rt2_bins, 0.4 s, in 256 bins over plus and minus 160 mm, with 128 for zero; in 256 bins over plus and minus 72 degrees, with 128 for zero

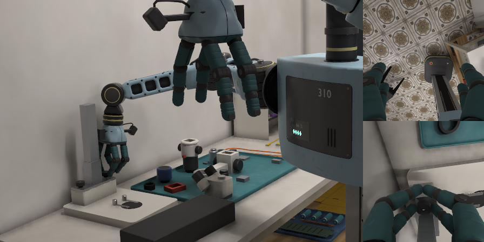R 314 -671 85, 14 4 -99, -33 94 -1, 0, tips 18 -8 128, 19 6 127, -19 18 131, -19 -18 131. L 494 236 430, 0 0 -100, 0 -100 0, 112, tips 19 66 131, 19 -66 131, -19 -66 131, -19 66 131. Base. Camera 886 902 567, -45 -87 -20, -88 47 -5

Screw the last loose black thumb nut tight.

0 128 137 128 128 128 71 255 128 128 128 128 129 128 128 128 129 128 127 129 128 128 128 128 128 128 0 128 128 128 128 128 128 128 128 128 128 128 128 128 128 128
